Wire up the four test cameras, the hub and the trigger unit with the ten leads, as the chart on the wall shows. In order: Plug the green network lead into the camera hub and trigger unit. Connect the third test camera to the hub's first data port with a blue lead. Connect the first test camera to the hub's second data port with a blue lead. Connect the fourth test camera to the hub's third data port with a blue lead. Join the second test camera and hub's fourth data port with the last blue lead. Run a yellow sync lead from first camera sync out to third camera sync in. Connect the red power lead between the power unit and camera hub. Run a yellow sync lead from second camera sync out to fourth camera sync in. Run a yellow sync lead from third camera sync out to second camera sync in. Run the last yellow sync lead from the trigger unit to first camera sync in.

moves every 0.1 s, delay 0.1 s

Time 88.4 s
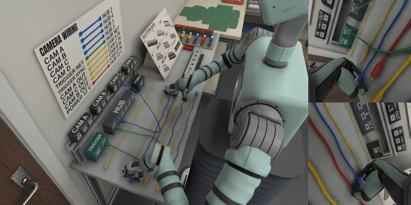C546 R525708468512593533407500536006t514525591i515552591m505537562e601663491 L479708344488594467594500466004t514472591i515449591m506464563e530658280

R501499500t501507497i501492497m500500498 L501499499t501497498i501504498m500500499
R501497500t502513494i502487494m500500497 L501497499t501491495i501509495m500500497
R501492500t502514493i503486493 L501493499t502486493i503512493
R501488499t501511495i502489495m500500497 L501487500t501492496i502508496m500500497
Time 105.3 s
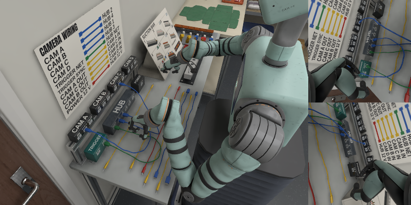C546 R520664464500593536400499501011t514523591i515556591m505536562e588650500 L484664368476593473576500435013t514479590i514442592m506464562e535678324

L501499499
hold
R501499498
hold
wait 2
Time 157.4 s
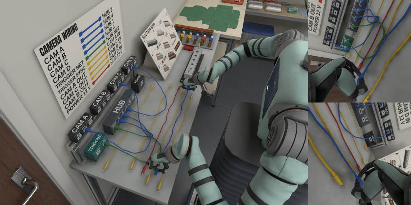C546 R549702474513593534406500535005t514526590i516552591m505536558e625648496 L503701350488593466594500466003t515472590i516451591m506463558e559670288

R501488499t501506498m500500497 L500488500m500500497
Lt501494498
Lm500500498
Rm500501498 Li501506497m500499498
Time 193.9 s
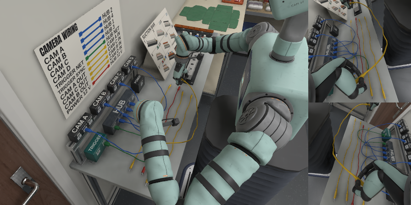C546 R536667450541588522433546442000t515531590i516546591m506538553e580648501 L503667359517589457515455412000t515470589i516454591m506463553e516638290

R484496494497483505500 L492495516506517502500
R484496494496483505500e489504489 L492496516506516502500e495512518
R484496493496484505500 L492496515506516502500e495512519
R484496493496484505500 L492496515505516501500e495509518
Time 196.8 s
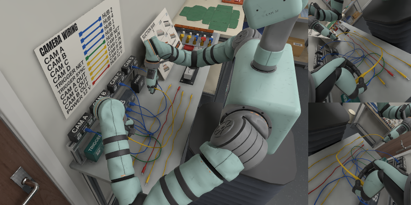C546 R501665433514595527468530410000t515531590i516546591m506538553e552654477 L475665364494596472466471410000t515470589i516454591m506463553e493646296

R504498502
hold
hold
R495500499 L496500502
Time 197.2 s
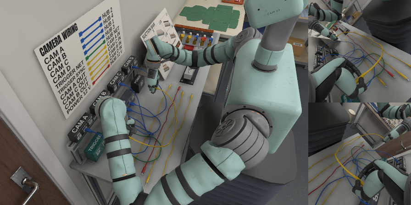C546 R502665434513595527468530410000t515531590i516546591m506538553e552653477 L477664364493596472466471410000t515470589i516454591m506463553e493646296

R490501500e494497498 L492501506
R481502501e489494496 L484502514
R470503503499501499500e483495487 L475503521499499499500
R459505504 L468505526
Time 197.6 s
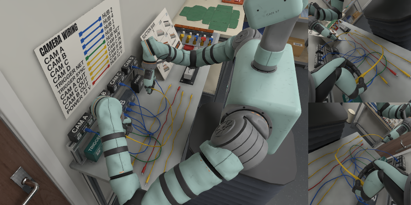C546 R497666433514595527468530410000t515531590i516546591m506538553e550652476 L472666367494596472466471410000t515470589i516454591m506463553e491646300

R453506503499501500500 L463507529500499500500
R457506503 L464507527500499500500e492498542
R463506504500501501500 L469506522e495498539
R470507505 L474506517
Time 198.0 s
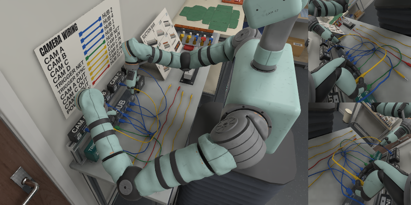C546 R477669435517595525467529410000t515531590i516546591m506538553e539649466 L456669379497595470467471410000t515470589i516454591m506463553e487645317

R476507506 L477506512
R482504506 L482504508
R488501505e491488499 L488501505500500501500
R494499503 L494499503
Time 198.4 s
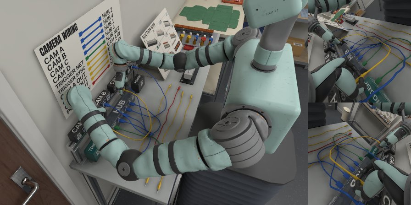C546 R466673438517595524467529410000t515531590i516546591m506538553e532644459 L446672385497595470467471410000t515470589i516454591m506463553e485643328

R499498501
hold
hold
L501498499
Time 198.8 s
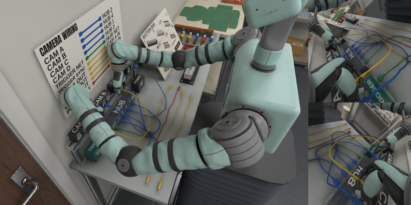C546 R464673439516596525466529410000t515531590i516546591m506538553e531642459 L444673386497595470467471410000t515470589i516454591m506463553e485642330

hold
hold
Lt501483490i504517486m500499500
L501497499
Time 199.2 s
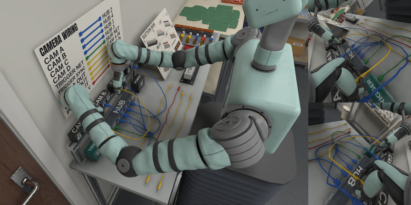C546 R464673439516596525466529410000t515531590i516546591m506538553e531642459 L444673386496595470467471410000t515470589i516454591m506463553e485642329

hold
hold
hold
hold
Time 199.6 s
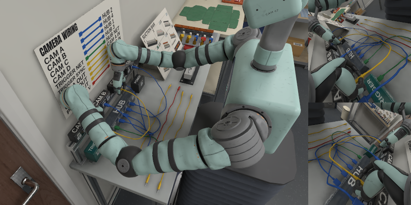C546 R464673439516596525466529410000t515531590i516546591m506538553e531642459 L444672386496595470467471410000t514470589i516454591m506462553e485642329

hold
hold
hold
hold
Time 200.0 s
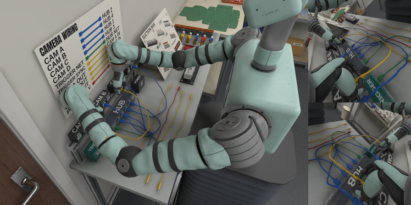C546 R464673439516596525466529410000t515531590i516546591m506538553e531642459 L444672386496595470467471410000t513470589i516454591m506462553e485642329

hold
hold
Ri504483485
hold
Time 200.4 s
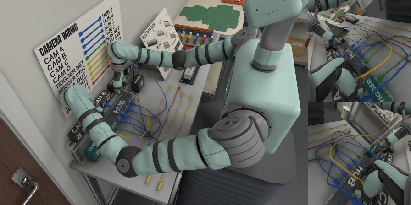C546 R464673439516596525466529410000t515531590i516546591m506538553e531642459 L444672386496595470467471410000t513469589i516454591m506462553e485642329

hold
R500500499 L500499500501499502500
R498501498500500499500 L498500500501499504500
R499500498 L499500499
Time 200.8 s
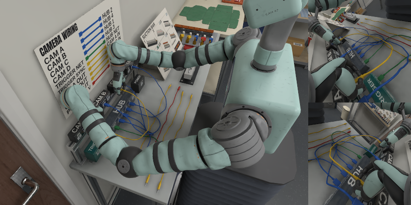C546 R463673439516596525466529410000t515531590i516546591m506538553e531642459 L443673386495596471468471410000t513469589i516454591m506462553e485642329

hold
hold
hold
Lt505484491i504517487
hold
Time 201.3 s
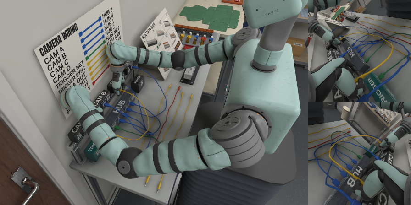C546 R463673438517595525466529410000t515531590i516546591m506538553e531642458 L443673386493595471469470410000t513469589i516454591m506462553e485643329

L502498500
hold
hold
R500498501500500501500 L501499500500500498500
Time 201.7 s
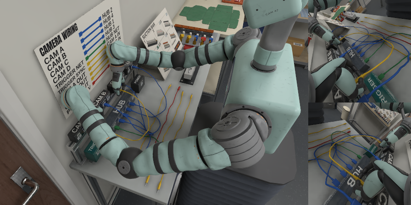C546 R463673438517595525466529410000t515531590i516546591m506538553e531642458 L443673386493595471469470410000t514470589i516454591m506462553e485643329

R499498501 L501499500499501497500
R499498501 L500498501
Re498495502 L499498501
R500498500 L499498501
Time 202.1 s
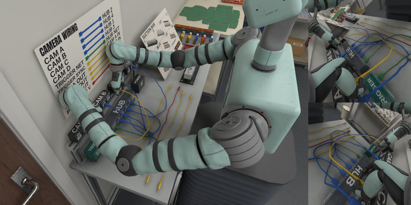C546 R462673439516596525466529410000t515531590i516546591m506538553e530641458 L442673386496595470467470410000t514470589i516455591m506462553e485642330

R499497500e497493503 L500498502
R500497500 L500498502
R500496501 L500498502
hold
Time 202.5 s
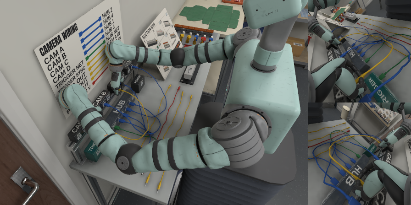C546 R461673439516595525466529410000t515531590i516546591m506538553e530639460 L442673387496595470467470410000t515470589i516455591m506462553e484641331

hold
Rt502516491i504483484
hold
hold
R500499500500496501500 L500498501500504501500
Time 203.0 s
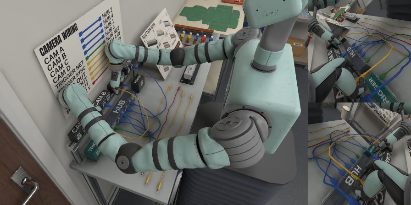C546 R461673439516596525466529410000t515530590i516546591m506538553e529639460 L442673387496595470467470410000t515470589i516455591m506462553e484641331

R499499501500492501500 L499499501501508502500
R498498502501491502500 L498499502502509503500
R497498502501492504500 L497498502502508505500
R496499502501495504500 L495498501503505506500
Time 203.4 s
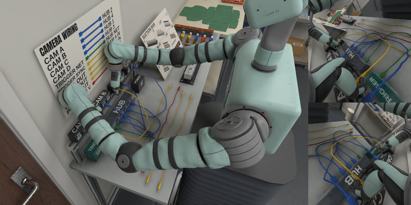C546 R460673439512596527474529408000t516530590i516546591m506538553e529638459 L441673387490596472460471413000t516470590i516455591m506462553e484641332

R495498502501498504500 L494498502503501506500
R494498502501500504500 L494498502503500506500
R493499503501500503500 L493499502502500505500
R493499503 L493499502501500503500
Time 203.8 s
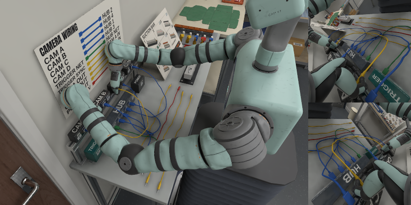C546 R459673440505596528477529407000t517530590i516546591m506538553e529638459 L439673388481595477459471414000t518470590i516455591m506462553e485643331

R495499503500500501500
hold
hold
R499499501500503500500 L499499500500497500500t499483490
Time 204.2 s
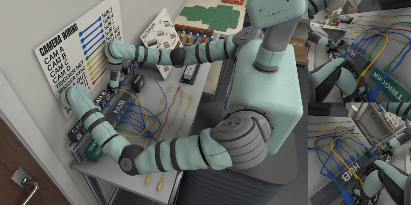C546 R458673440503596529476529407000t517530590i516546591m506538553e529638459 L438673388478595478459471414000t518470589i516455591m506462553e485643332

R500498501500505500500 L500498500500495500500
R502498500500506500500 L502498500500494500500
R503498500500505500500 L503498499500494500500
R503498500500503500500
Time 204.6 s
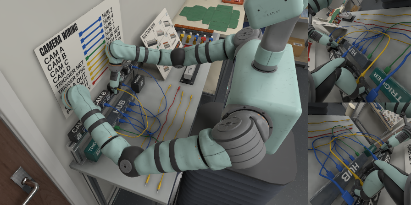C546 R458673440505596529471529409000t517530590i516546591m506538553e530639460 L438673388480595477464471411000t517470590i516455591m506462553e486644330

hold
hold
Rt501512495i503486489 Lt500487493i503513490
R502497501t500504499i501494497 L501497498t500495498i501505497
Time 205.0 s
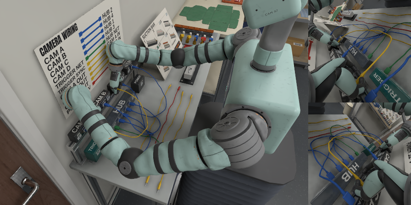C546 R458673440506596529468529410000t516531589i516546591m506538553e530640460 L438673388481595477467471410000t516470589i516454591m506462553e486644329

R502497502t500499500i500501500 Lt500501500i500499500
R503498501t500499500 L502498499
R507497499t500498499i500501499 L506497498t501501500
R512495497499501499500t500500499i500498499 L512495496500499499500t501502500i500500499e503505496
